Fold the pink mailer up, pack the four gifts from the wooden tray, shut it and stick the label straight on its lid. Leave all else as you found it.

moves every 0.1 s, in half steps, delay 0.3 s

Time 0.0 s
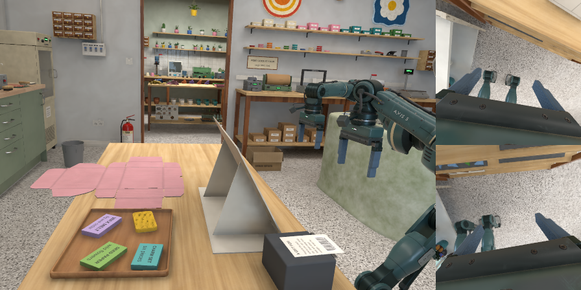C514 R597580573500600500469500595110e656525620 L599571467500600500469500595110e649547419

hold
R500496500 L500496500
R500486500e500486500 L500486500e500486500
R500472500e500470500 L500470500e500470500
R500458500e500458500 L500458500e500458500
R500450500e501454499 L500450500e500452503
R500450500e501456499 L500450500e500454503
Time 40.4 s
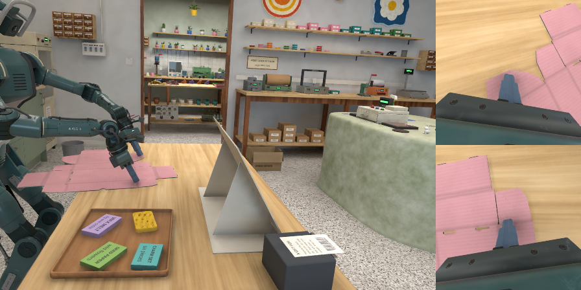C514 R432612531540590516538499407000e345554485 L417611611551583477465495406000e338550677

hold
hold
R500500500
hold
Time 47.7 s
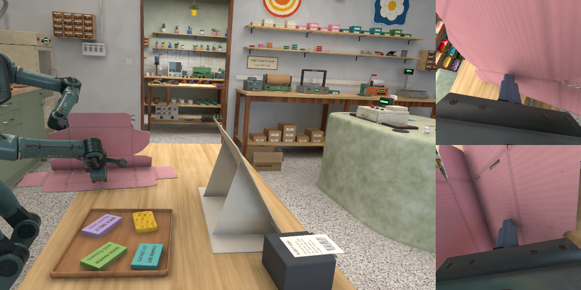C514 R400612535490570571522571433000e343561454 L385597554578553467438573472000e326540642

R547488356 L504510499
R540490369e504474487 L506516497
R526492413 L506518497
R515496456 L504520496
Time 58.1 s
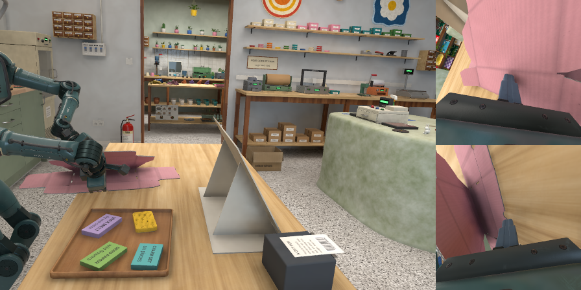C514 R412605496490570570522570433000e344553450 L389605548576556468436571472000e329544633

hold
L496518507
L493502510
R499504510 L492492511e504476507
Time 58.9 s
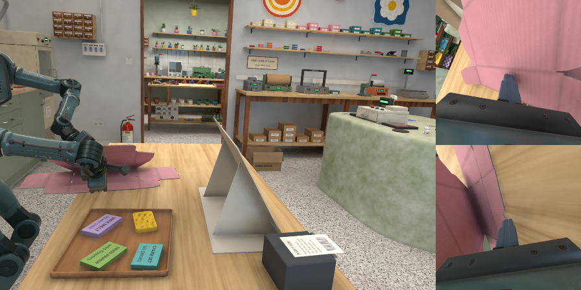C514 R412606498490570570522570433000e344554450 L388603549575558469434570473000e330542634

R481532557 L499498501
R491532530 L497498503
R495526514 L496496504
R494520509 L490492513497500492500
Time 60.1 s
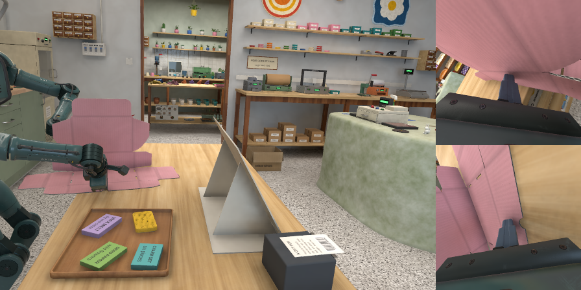C514 R407612516491570571522571433000e343558451 L381597559586537464451580466000e321548647

L489506517
L488508519
L486514520
L489514517
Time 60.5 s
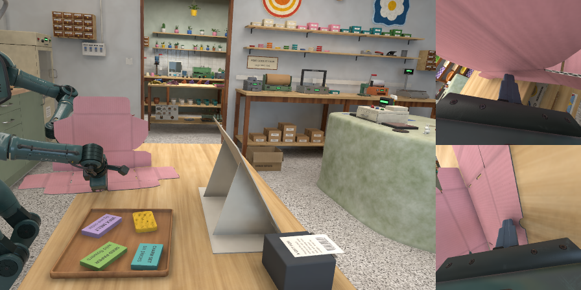C514 R407612516491570571522571433000e343558451 L379597563588531463456582464000e317551651

L494508509
hold
hold
hold
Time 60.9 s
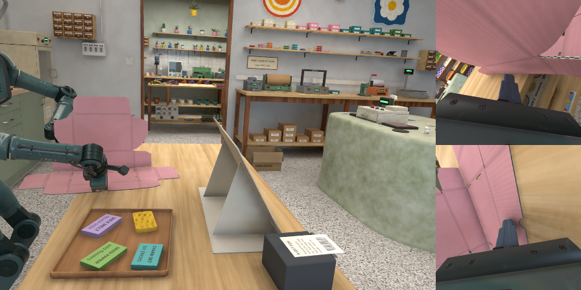C514 R407612516490570571522571433000e343558451 L376599566588531463456582464000e314552655

hold
L503500500
L504502501
L504502501
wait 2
R484482482499500501514 L483502506497496514500
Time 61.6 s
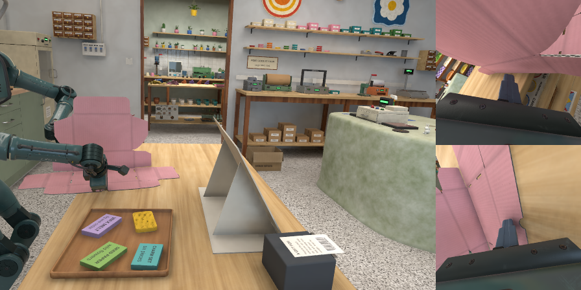C514 R407612516490570571522571433000e343558451 L376600567588531463456582464000e314552655

R467452454501502501517 L466504512498492528500e504474510
R444454417513506501500 L456502513499490533500e507468510
R422476399524510501523 L458504512500488531500e507472507
R416490405531514500500 L462506511499488530500
R420490419537518499514 L465506508499490530500
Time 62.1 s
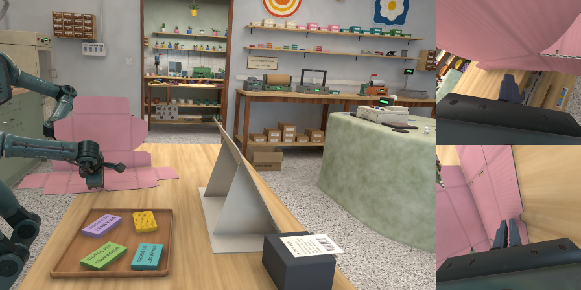C514 R403608512490570571521571433010e339554446 L373600568585539465449577462000e314550657

R443506453537518499500 L470504508499492524500
R467528488537518499500e470520493 L477502503502494518500
R479542507538518501500e460578506 L480504500502494516500
R482544510535520501500e451596514 L480502497500492517500
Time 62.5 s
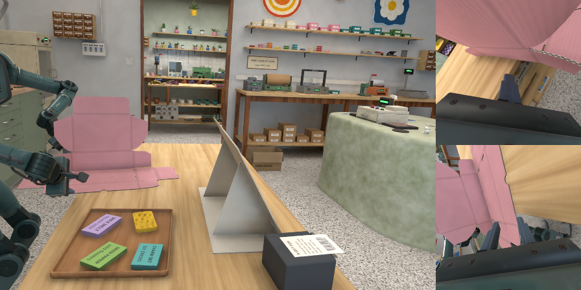C514 R386604493499553585515584448040e322538430 L364601570576558471436564457000e315545658

R488532527524514501500e455584518 L476502496500490520500
R494520550513506501500e469568520 L472504495502488524500
R501510562e479554522 L466504492500484528500
R505504561e486546523 L462504488499478530500
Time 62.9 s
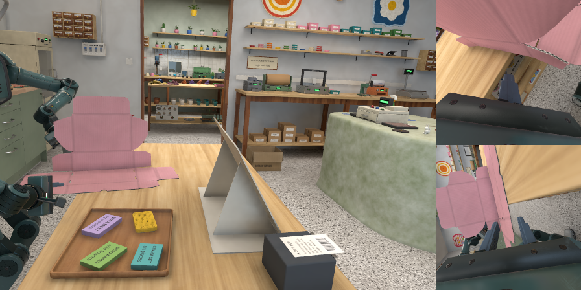C514 R380611492512529595510595470040e314549430 L360601571570568476430555454000e316543657

R506500548e492534520 L460504486499474530500
R506500534500502500482e496522513 L460504486498470531500
R505498518e496512507 L462506488498468531500
R500494506499500499470e494506503 L463506489498468528500
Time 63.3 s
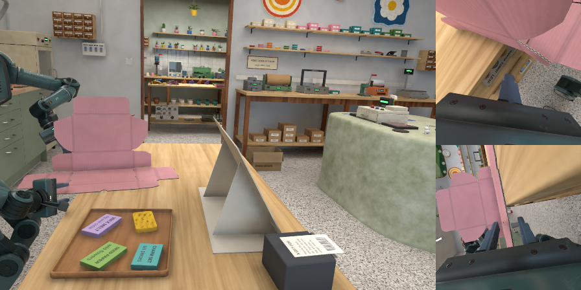C514 R380614504514523596509597476040e309562435 L352602569557580483427541445000e320542653

R499490501e493504502 L467504491498472525500
R500490500500500500480e493506502 L470502491498474523500
R500494500e496506501 L477502492499478518500
Re493506502 L482502493499484513500
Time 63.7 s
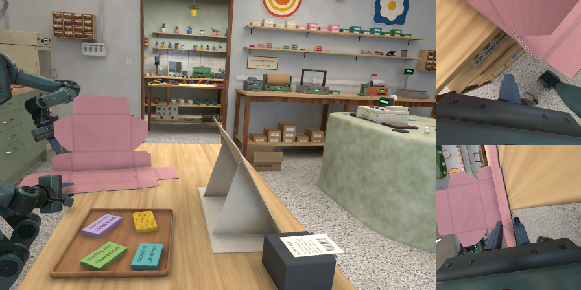C514 R381613509515523596509596475020e308566437 L344603566541591494434524428000e323545646

R499498499487500496500e491494494 L490502496499490507500
R499494501473500491500 L497500497
R497488503456500485500 L499500499
R497484506443500481500
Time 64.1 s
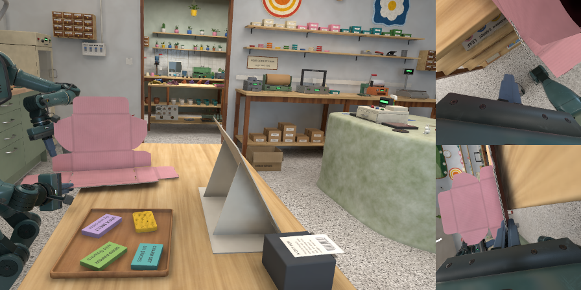C514 R381612509515523596509597476003e307567438 L339603565528596498444515418000e324548642

R496484510439498480500
R495486514440496481500
R493490513452496484500
R494490509463498486500
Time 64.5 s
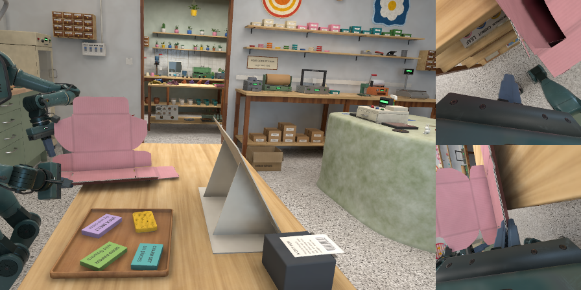C514 R381609509519547586517585450003e308554430 L338603564527596498446514417000e324549641

R494494506466498489500
R496494507463498489500
R497496509456500485500
R497498509450500482500
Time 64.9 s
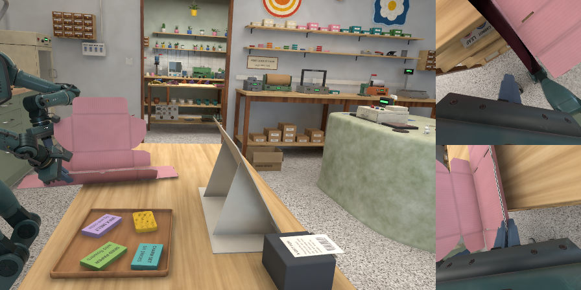C514 R380606512526572565526559424003e320531428 L338603565527596498446514417000e324549641

R497498511443500478500
R497498514440500478500
R499498513454500484500
R500500508477500492500
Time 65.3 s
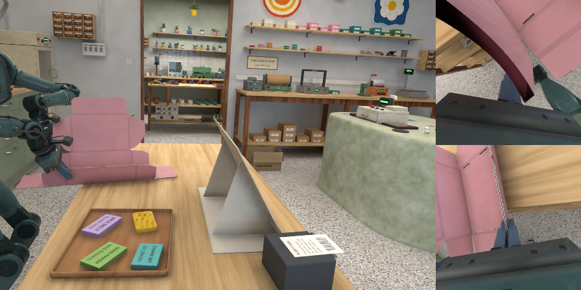C514 R378605514533585541531531410003e320542430 L338603564527596498446514417000e324549641

R501506493516500507500
R505506483547500518500
R507504479557500522500
R505506483554500522500
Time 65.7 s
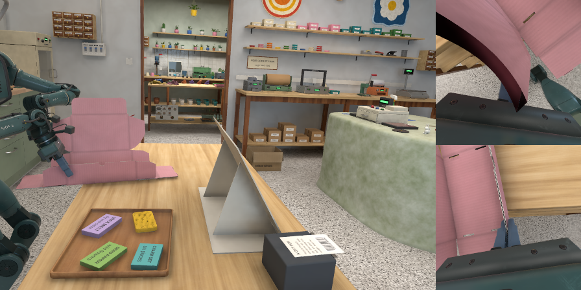C514 R378604516543589513533498405003e325561440 L338603565527596498446514417000e324549641

R505506486544500518500
R507506487536500515500
R507506487531502514500
R507506487528504511514e491502497
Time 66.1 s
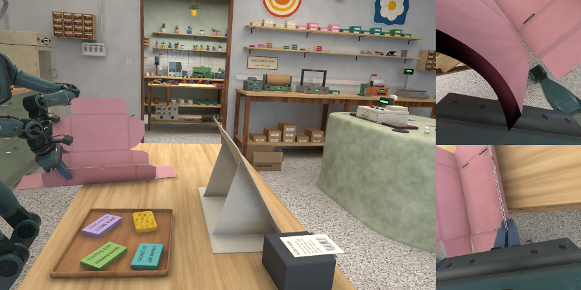C514 R379605514531583547531538413003e319539429 L338603564527596498446514417000e324549641

R507506490521502507507e484518496
R504504493513502504521
R504498496506502500500
hold
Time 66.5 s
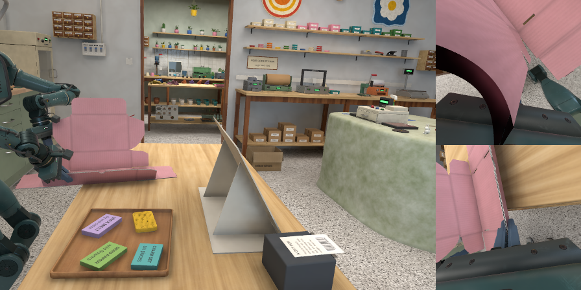C514 R380607512524570567526562426003e319532428 L338603564527596498446514417000e324549642

R500500500
R500500500500500500514
R500502500
R500502500
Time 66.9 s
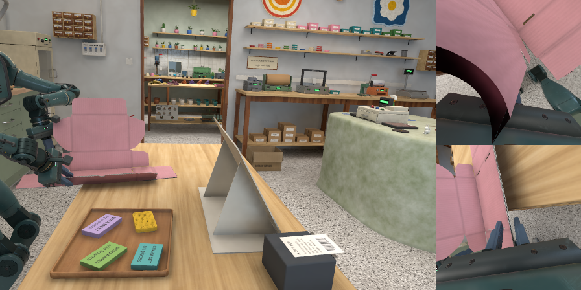C514 R380607511523566571525567430024e317534427 L338603564527596498446514417000e324549642

hold
R506500500499498501506
R520498505497496506500
R534498511497492509500
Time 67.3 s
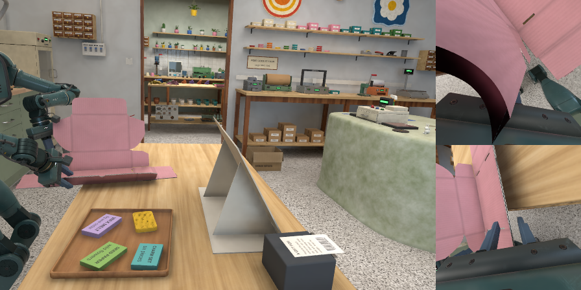C514 R380607511523566571525567430038e317535427 L338603564527596498446514417000e324549642

R541498512497490511500e515580528
R548498513495488514500e528590543
R564498517492484517500e551604571
R577498521492480520500e577598599
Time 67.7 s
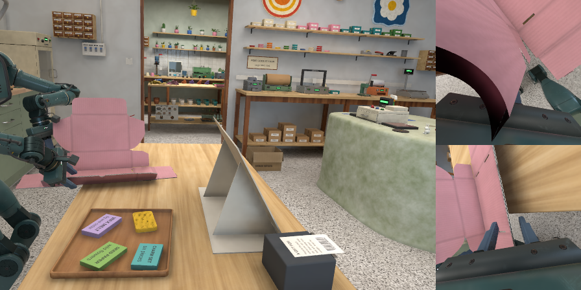C514 R384607512519568571525567430044e318542429 L338603564527596498446514417000e324549641

R581498528492478523500e601564612
R581498531492478523500
R573498529492480520500
R561500523493482516500
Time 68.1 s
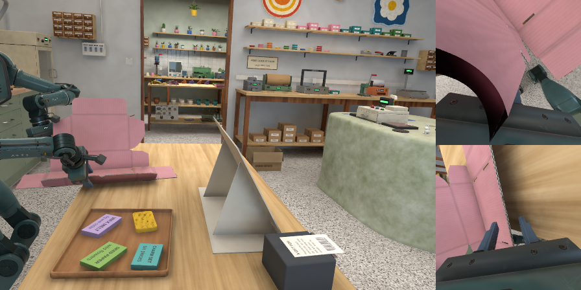C514 R397607515502572569524567430044e329563444 L338603564527596498446514417000e324549641

R554502519495486514500
R541500512495490511500
hold
hold
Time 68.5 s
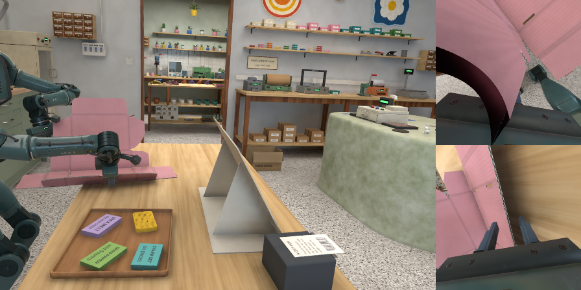C514 R413607521480574564525567430044e351564467 L338603564527596498446514417000e324549641

R500502497
hold
hold
hold
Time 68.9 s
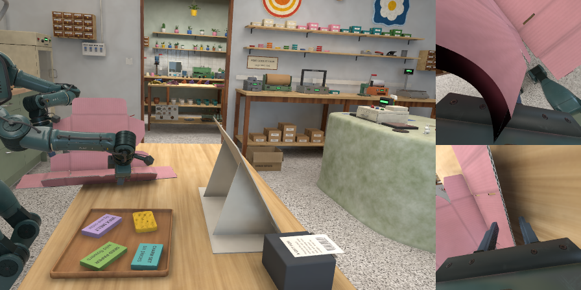C514 R418606523473574561525567430044e359559477 L338603564527596498446514417000e324549641

hold
L499500501
hold
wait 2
R493500502501500501484
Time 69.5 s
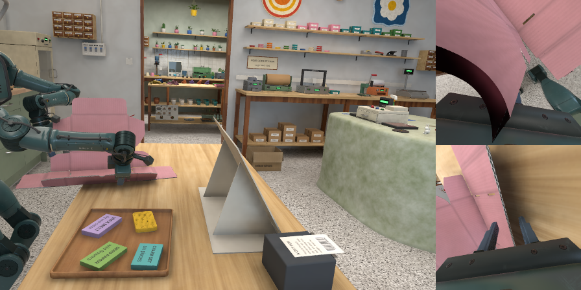C514 R418607523473574561525567430044e358559477 L338603565527596498446514417000e324549642

R487502502503500500469
R487502502503500500500
R490502502501498501468
R494502503501498501500
Re499494496
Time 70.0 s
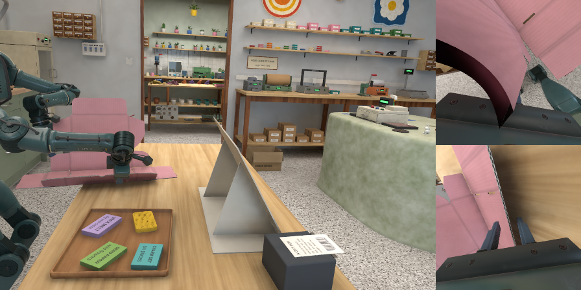C514 R417607523473574562525567430032e357560476 L338603565527596498446514417000e324549642

R499500501496500499500
R499500501487500496500
R497498509464502488500 L500500500500498500500
R493494516443506481500 L503496500497492500500
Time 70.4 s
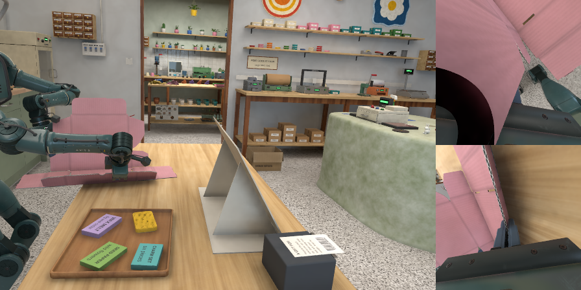C514 R415607524472573563525569431003e357560475 L338603565527596498446514417000e324549642

R488496524439520483500 L507490504484472496500
R483498529445538488500 L513484513472450495500
R479500530456550494500 L519478518466434495500e468522539
R478502531465556499500 L524476524466428495500e468520533
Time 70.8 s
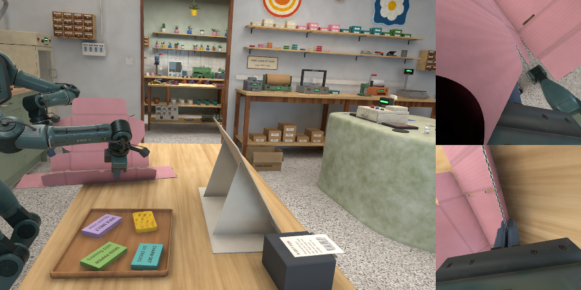C514 R414605525479588544528548417003e356559472 L338603565527596498448513416000e324549642

R475504532476558502500 L534476531469430500500e468518530
R472504534483558503500 L543478539472432506500e469514532
R470506540489558503500 L546482542475434509500e475510526
R467508549493562504500 L542484546476434510500
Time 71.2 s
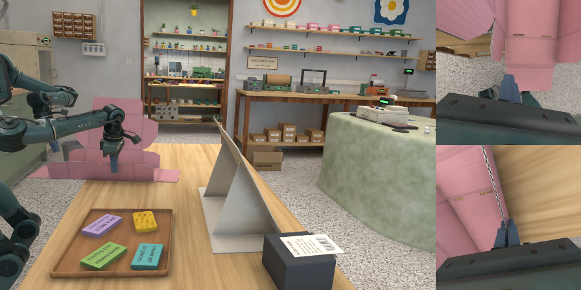C514 R411604532495598517498516401003e357559474 L342598568534594490490493401000e318553649

R463508559496570504500 L533486552478434512500
R460508561497570503500 L523490551480440512500
R472514540497546503500 L515502534487462507500
R488518516500518503500 L509512514494486503500
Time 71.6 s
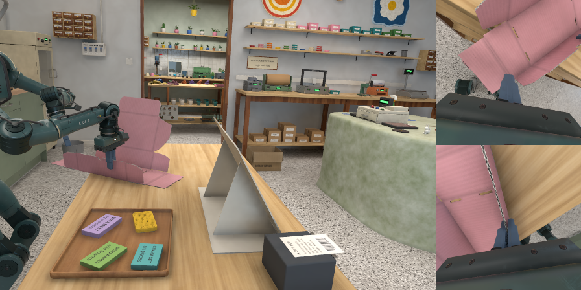C514 R404604540499599510456509411003e357562479 L352594578534594489540475412000e312556655

R496520501 L507510501
R496520501499502504500
hold
L500502500
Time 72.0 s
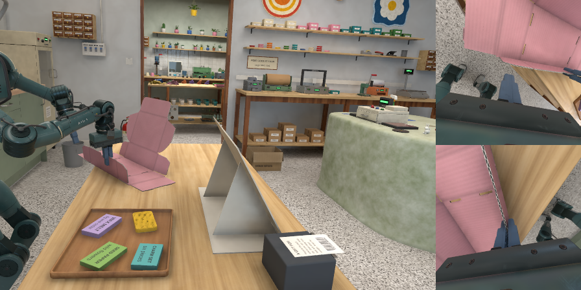C514 R399604549503599510429509431003e356566484 L355594585531594488565470431000e307558658

L503510500500500500500
L510552501500498500500
L520588505500496500500e482528496
L530572518
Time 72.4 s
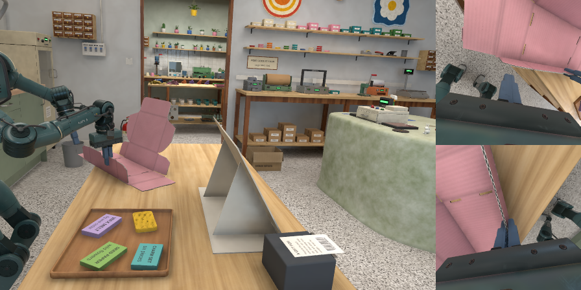C514 R399604549503599510428509431003e356566484 L356594585531594489565470430000e307558658

L540532530496500499500
L546508536489502500500
L551500533483504500500
L560496519480506500500
